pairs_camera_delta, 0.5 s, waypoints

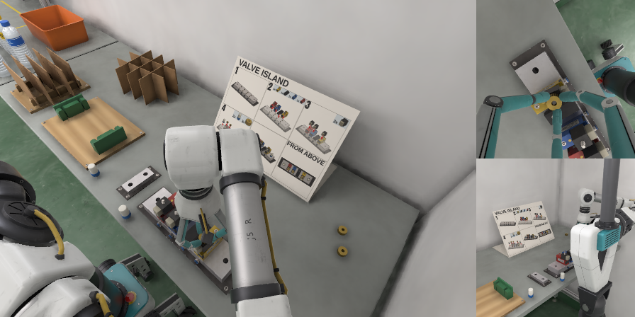R -81 182 618, -4 65 76, -97 -19 12, 19, tips 0 -17 199, 12 6 200, -13 11 200. Base. Camera 696, 2 -66 -75

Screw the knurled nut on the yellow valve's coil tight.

position x=+0 y=-1 z=+0 rotation rx=-1.4 ry=+25.4 rz=+29.3 grip=-16 thumb thumb_x=+0 thumb_y=+12 thumb_z=-4 index index_x=-9 index_y=+1 index_z=-2 middle middle_x=+8 middle_y=-16 middle_z=-6 | base forward=+0 left=+0 turn_left=+0.0
